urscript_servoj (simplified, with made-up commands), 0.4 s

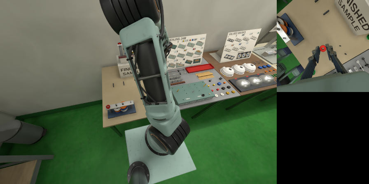R joints -30 31 -56 120 52 56 51, 444 -50 168, 9 25 -96, 94 -34 0, 26. Torso joints 382. Base. Camera -11 119 706, 54 -13 -83, -23 -97 0
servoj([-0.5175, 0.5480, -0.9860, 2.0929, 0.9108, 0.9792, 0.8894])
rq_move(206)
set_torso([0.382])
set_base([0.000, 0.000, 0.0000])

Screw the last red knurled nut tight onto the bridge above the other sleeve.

servoj([-0.7641, 0.3501, -1.0160, 2.3153, 0.7822, 0.8484, 0.8640])
rq_move(226)
